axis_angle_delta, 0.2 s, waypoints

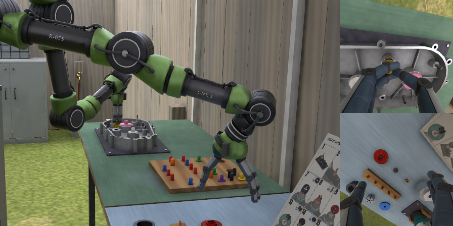R 706 -236 134, 0 -1 -100, 94 -34 0, 126, tips 0 -75 146, 12 74 147, -12 74 147. L 214 674 93, -6 14 -99, -37 92 15, 0, tips 0 -1 140, 12 -1 142, -12 -2 144. Base. Camera 668 -1392 567, -10 97 -20, 99 11 3

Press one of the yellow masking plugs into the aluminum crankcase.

right position: 0.0 0.0 0.0
left position: 0.1 0.0 -0.5; rotation: -0.81 0.58 0.01 0.5; gripper: 0.0; thumb: 0.0 -1.6 -1.0; index: 0.0 1.1 -0.6; middle: 0.0 1.5 -0.8
base: 0.0 0.0 0.0
